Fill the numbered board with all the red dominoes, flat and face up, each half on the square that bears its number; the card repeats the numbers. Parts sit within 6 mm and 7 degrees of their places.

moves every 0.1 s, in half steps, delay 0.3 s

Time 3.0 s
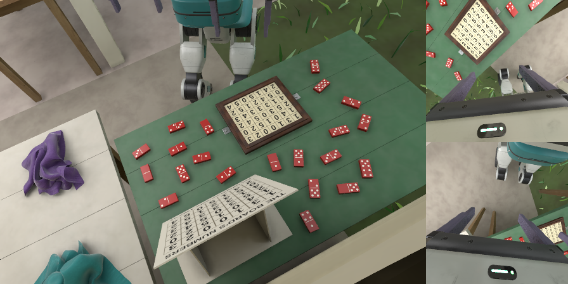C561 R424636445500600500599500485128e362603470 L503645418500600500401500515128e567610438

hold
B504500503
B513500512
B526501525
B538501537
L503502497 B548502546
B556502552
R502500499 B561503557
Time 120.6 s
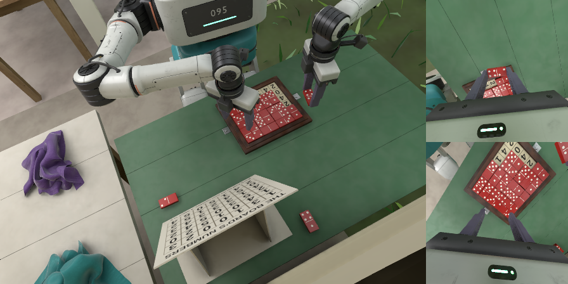C561 R494678361505600508586500449069e416617357 L549680385501600500522500403054e606614433

R408504405493450502500 L489504503
R407510404494450500500 L496502499501500502500
R408518405494450500500
R411524410494452500500e468510511 L500500500
R418524415494456500500e475506510
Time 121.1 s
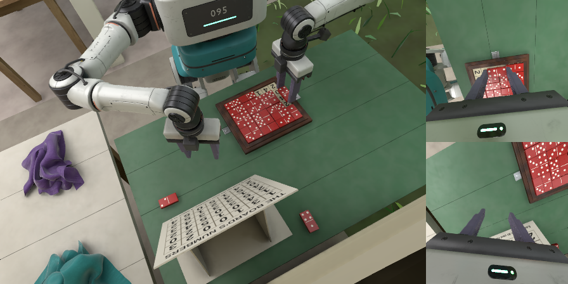C561 R468678335501600505600500494069e399622360 L535684391501600500544499410054e601611426

R438520435496466501500
R461516457496478501500
R483510479
R496504493498496501500
R500502498
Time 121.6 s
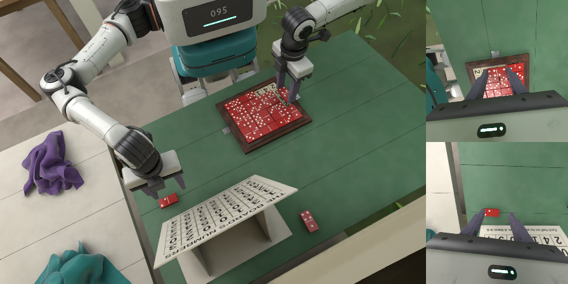C561 R445684313500600502594499535069e390625363 L535684391500600500543500410054e602612426

hold
hold
hold
hold
L500508500
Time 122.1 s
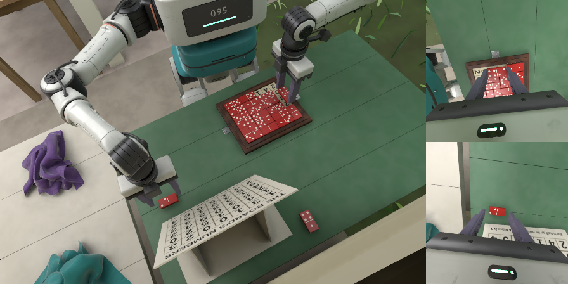C561 R443685310500600500592500540069e390626363 L535684391500600500543500410054e602612426

L500516500
L500520500
L500518500
L500512500
L499508496
L499506496
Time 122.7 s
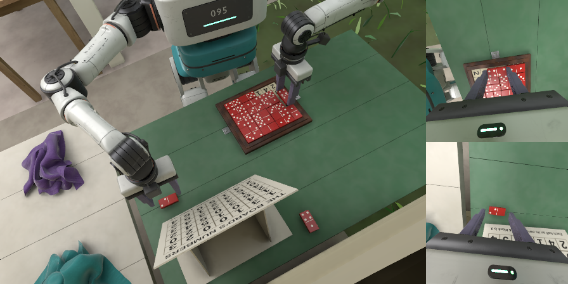C561 R443685310500600500592500540069e390626363 L535687391500600500543500410054e602613425

L499504496
hold
L499502498500498500514
L500502500500498500507
L500500500
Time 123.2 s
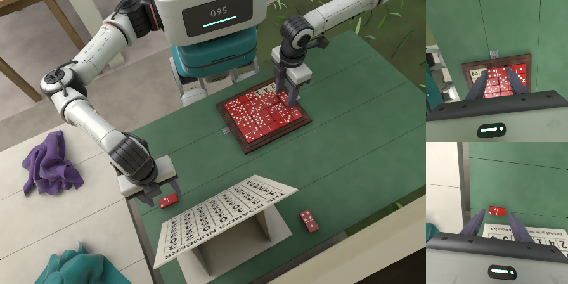C561 R443685310500600500592500540069e390626363 L535689390500600500543500410054e601614424

hold
L500498500
L500490500
L500478500
L500464494498500501500
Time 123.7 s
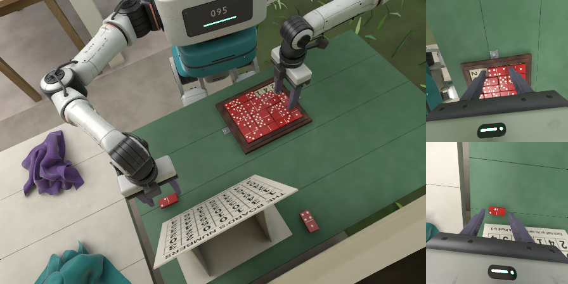C561 R443685310500600500592500540069e390626363 L535689390500600500544500410062e601614424

L501454482497498503489
L503454453496494507500e495482503
L503460422495490511500
L503474398492488515500
L505488382489484518500
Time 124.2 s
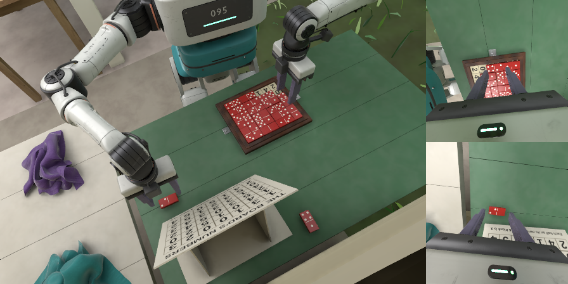C561 R443685310500600500592500540069e390626363 L535681387498600499545500411050e601612425

L505498373487484519500
L506500370485484519500e483520469
L506500370483482518500e478516466
L506502370483482516500e474516465
L506504370483484516500
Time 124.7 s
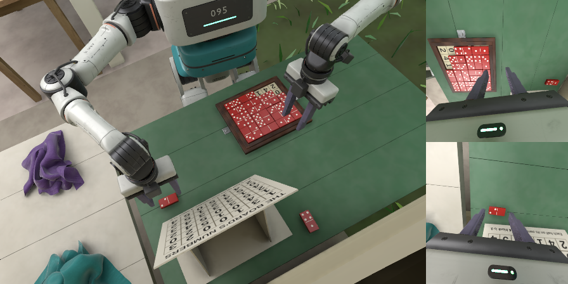C561 R443685310500600500592500540069e390626363 L536676357483598490556501417050e598614420

L506504370482484516500
L506512371482482516500
L504520371482482516500
L505524375480484514500
L504524386481484512500
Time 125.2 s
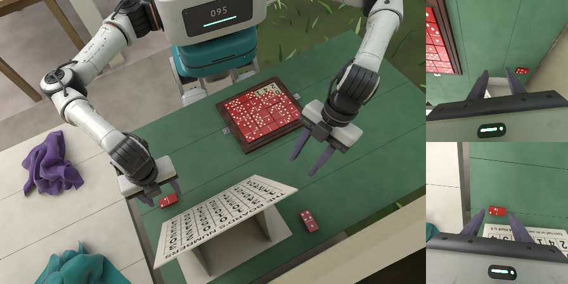C561 R443685310500600500592500540069e390626363 L538676321470592473569501427050e590619409

L504522412485488509500
L503518441490492506500
L502510469493494502500
L501506490
hold
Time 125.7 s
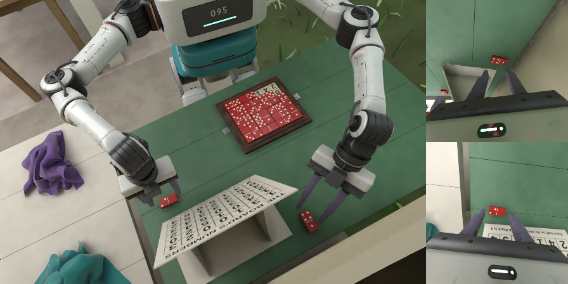C561 R443685310500600500592500540069e390626363 L538682293464583458577501436050e574629397

hold
hold
hold
hold
L500506500500500500460
L500514500500500500460
